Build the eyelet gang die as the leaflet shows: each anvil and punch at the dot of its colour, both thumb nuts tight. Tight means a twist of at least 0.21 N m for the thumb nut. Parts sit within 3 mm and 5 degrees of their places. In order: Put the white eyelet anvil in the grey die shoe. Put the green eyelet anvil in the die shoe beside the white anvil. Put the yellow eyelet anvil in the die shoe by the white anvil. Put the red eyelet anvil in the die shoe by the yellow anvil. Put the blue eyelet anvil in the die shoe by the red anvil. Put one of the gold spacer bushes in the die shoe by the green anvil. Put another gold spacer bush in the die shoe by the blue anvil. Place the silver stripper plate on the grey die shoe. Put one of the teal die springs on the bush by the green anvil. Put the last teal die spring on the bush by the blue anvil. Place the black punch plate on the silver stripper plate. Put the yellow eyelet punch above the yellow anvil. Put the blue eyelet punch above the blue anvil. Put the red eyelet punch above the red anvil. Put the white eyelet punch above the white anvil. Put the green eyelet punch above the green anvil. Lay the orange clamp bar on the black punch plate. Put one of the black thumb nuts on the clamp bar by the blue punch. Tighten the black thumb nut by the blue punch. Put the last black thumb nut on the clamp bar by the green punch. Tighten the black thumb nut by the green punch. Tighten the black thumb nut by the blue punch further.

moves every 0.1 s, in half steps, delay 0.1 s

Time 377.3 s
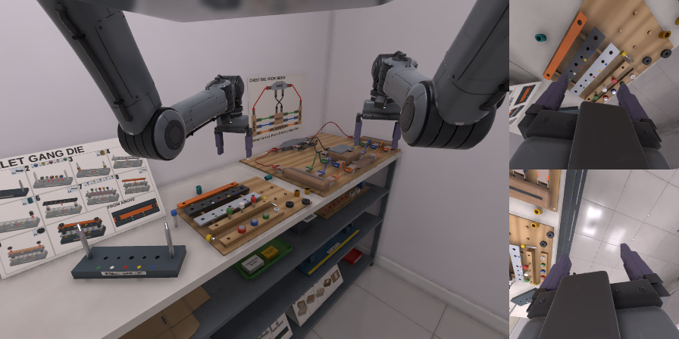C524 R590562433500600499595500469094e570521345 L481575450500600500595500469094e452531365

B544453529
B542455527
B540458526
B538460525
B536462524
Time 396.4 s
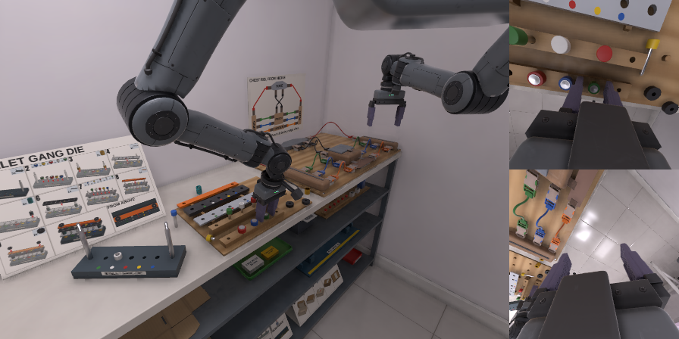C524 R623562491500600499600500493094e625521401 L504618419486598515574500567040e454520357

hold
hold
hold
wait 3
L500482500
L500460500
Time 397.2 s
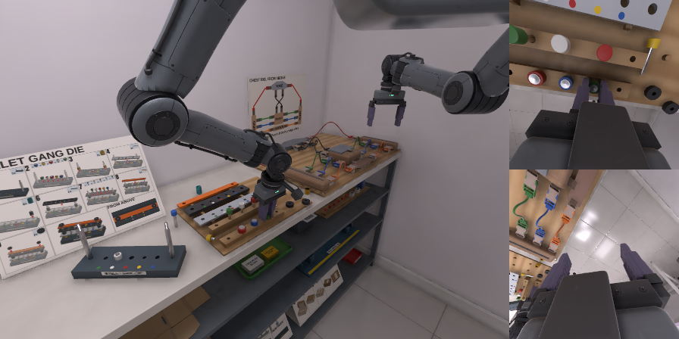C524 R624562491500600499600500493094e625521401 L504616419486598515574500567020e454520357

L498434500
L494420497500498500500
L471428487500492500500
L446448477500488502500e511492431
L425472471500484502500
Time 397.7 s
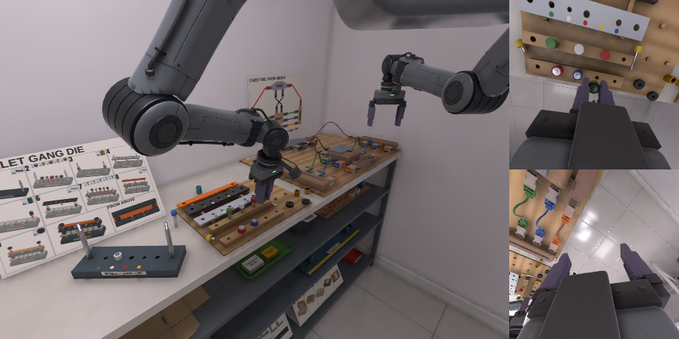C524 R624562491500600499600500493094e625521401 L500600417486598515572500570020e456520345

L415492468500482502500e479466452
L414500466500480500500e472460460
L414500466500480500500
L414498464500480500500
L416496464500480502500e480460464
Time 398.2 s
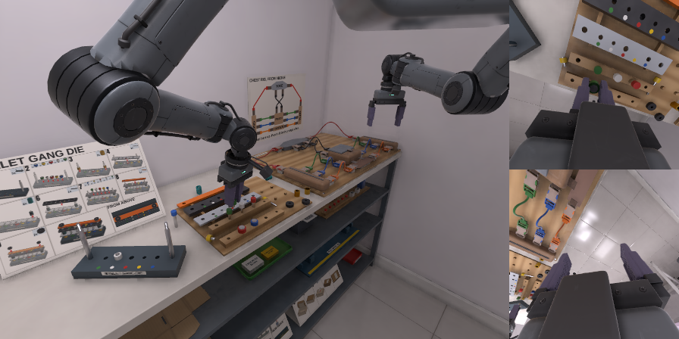C524 R623562491500600499600500493094e625522401 L477597408484598512558500581020e452511331

L414496466500480502500
L415500468500482500500
L417502468498482500500e490468475
L419500468498480500500
L419500468500480500500
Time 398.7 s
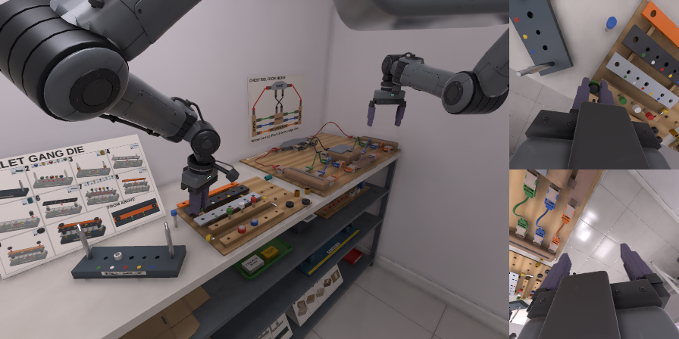C524 R623562491500600499600500493094e625522401 L453597398481598508543501590020e448501322

L418502466500480502500e494474478
L416502466500482502500
L415500468500482500500
L416498466500480500500
L416498466500480500500e515506487
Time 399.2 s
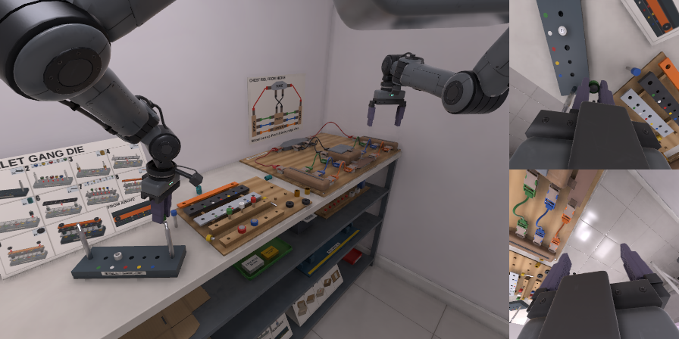C524 R623562491500600499600500493094e625521401 L430597389480598505525500597020e447495317

L416498464500480500500
L418498464500480502500e516514495
L416498466500482502500e516520500
L423506467500482500500
L431528474500484500500
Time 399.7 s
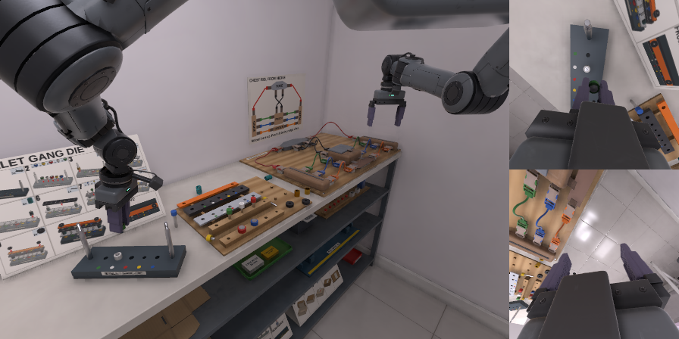C524 R624562491500600499600500493094e625522401 L408597379480598501507500600020e450497315

L448550483500490502500
L471558493498494502500
L486556497
L494544501
L496530500
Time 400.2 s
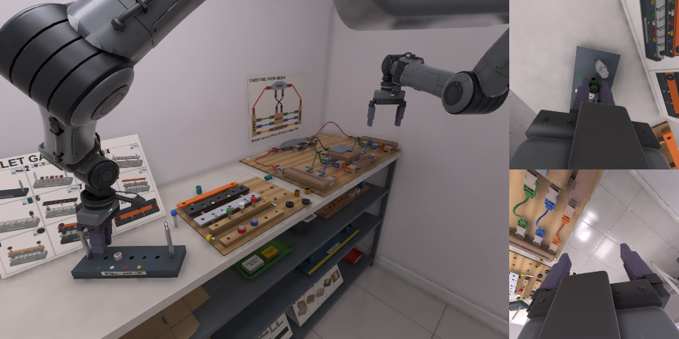C524 R623562491500600499600500493094e625522401 L397610376479598499499501600020e449502322

L498514500
hold
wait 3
L500502498
L500504498
L500506500
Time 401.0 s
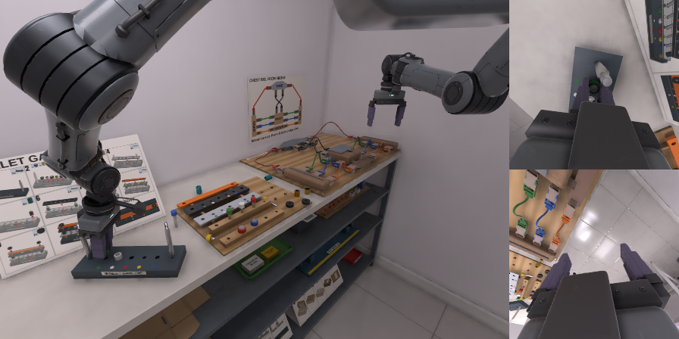C524 R623562491500600499600500493094e625522401 L397613376479598499499501600020e449504324

L500508500
L500508500
L500508498
L500508498
L500508498500500500500
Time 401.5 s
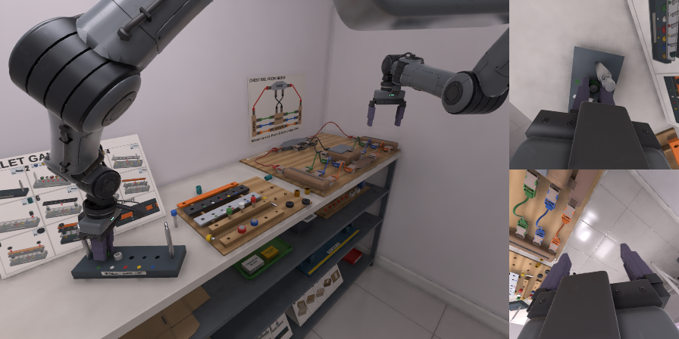C524 R623562491500600499600500493094e625522401 L397615376479598499499500600020e449505325

L500510498
L502508498
L502504498
L500502498
hold
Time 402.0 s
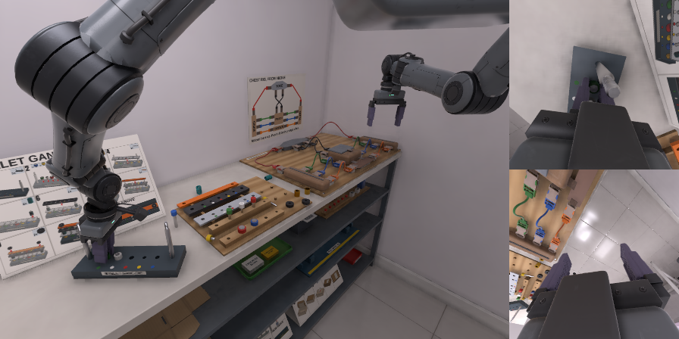C524 R623562491500600499600500493094e625522401 L397617376479598500500500600020e450506325

hold
L500502498500500500514
L500502498500500500512
hold
hold
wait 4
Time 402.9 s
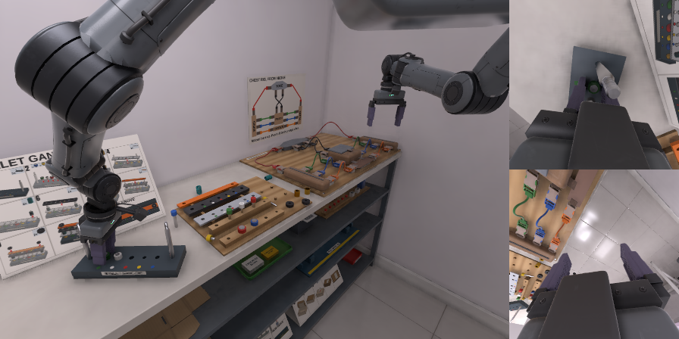C524 R623562491500600499600500493094e625522401 L397617375479598500499500600032e450506325

hold
L504482500
L506460499
L508436501500502500500e493468469
L514424501500504498500
L525434506498514498500
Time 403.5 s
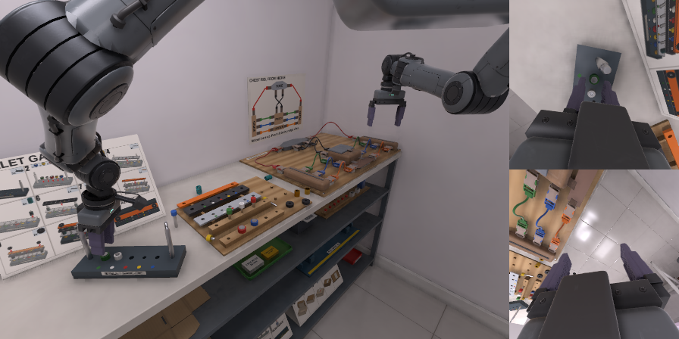C524 R623562491500600499600500493094e625522401 L399607375479598500500500600032e449502321

L537458509498524498500
L539482512498530498500
L536496515496530496500
L536502515496532496500e502500500
L536502515498532498500e512510495
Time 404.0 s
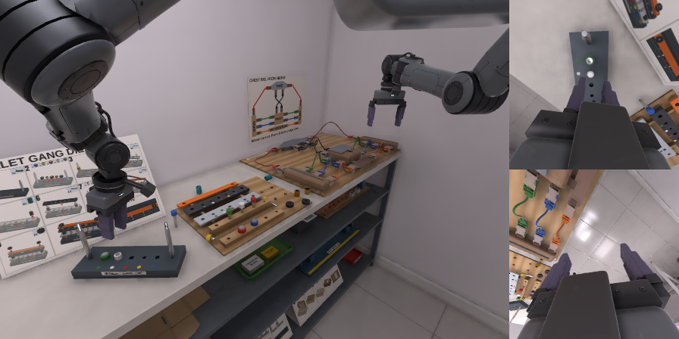C524 R623562491500600499600500493094e625522401 L408599378481598501524503597032e448496315

L537502513498530498500
L536500515498530496500
L533498513496532496500
L535500511496532498500
L537500511498530498500
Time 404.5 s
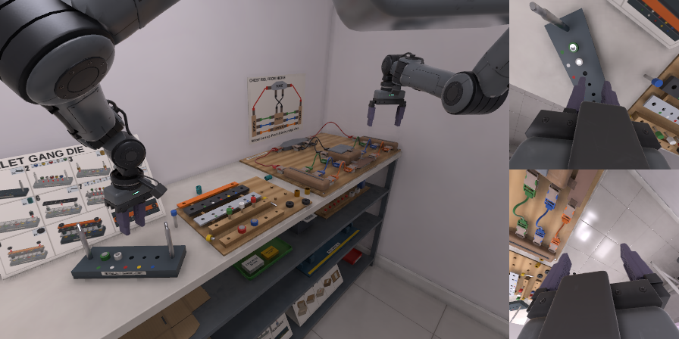C524 R623562491500600499600500493094e625522401 L418599382484599504552505585032e448495315

L537502511498530496500e506504499
L537502513496530496500e514516501
L537502513496530498500
L535502511498530498500
L533502511498532496500
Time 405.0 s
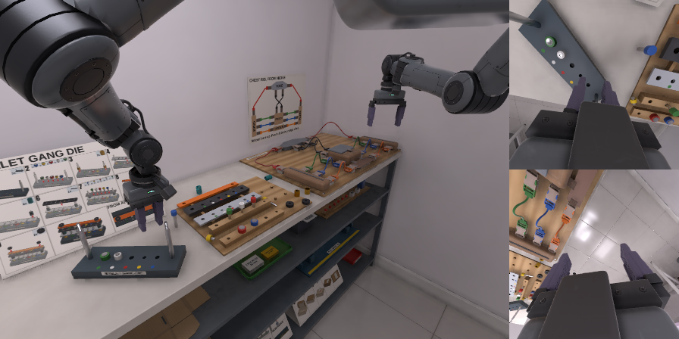C524 R624562491500600499600500493094e625521401 L428599385488599505575506566032e449496315

L537502511496532496500
L537502513496530498500
L535502511498530498500
L535502511498530496500
L533500511496530496500
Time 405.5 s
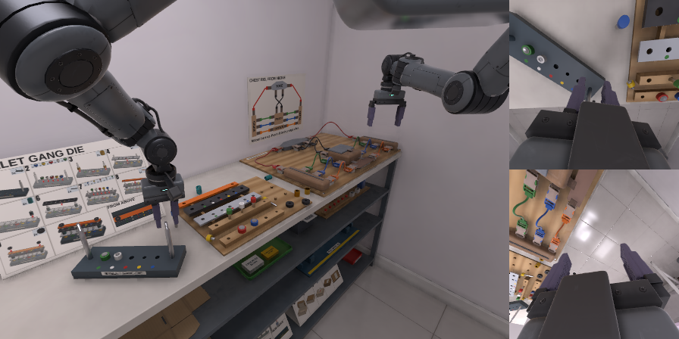C524 R623562491500600499600500493094e625521401 L438600388491600505591506541032e446495317

L533500511496532498500
L535500511498532498500
L537500511498530496500
L537500511496530496500
L535500509496530498500
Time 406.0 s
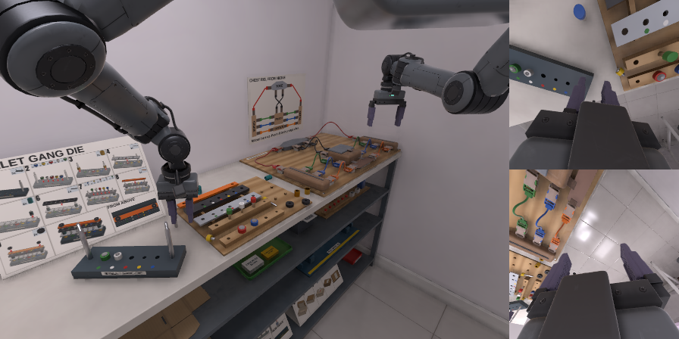C524 R623562491500600499600500493094e625521401 L447600391495600504599504512032e443494321

L535502509498530498500
L537502511498530496500
L537502511496532496500
L535504511496532498500
L535516509498530498500
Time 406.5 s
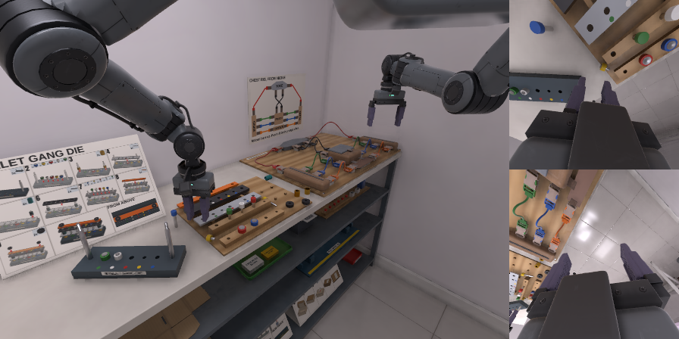C524 R623562491500600499600500493094e625521401 L457600394498600501598502482032e440495328

L531528509498526496500
L519542506498516498500
L506552503
L502546498
L500532500
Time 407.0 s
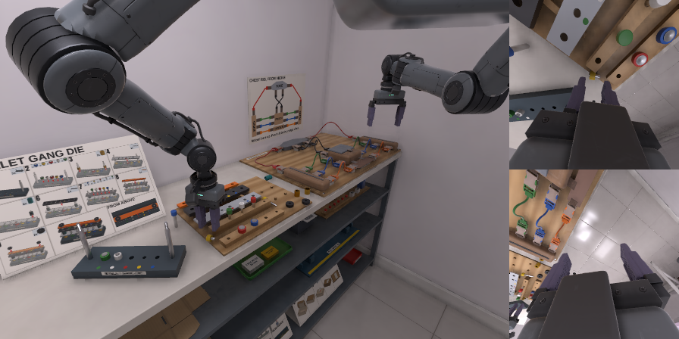C524 R623562491500600499600500493094e625521401 L463611395499600500594501467032e441501333

L500516500
hold
hold
hold
L498508502
L496518502
